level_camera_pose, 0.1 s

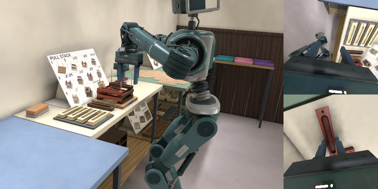R -130 472 1847, 0 100 0, 91 0 -41, 30. L -43 268 1041, 0 100 0, -87 0 49, 66. Base. Camera 493, 2 30 95, 100 -6 0
R468618712500600500591500459030 L489567510500600500413500549066 B500500500

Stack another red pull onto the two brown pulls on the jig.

R468612712500600500591500459020
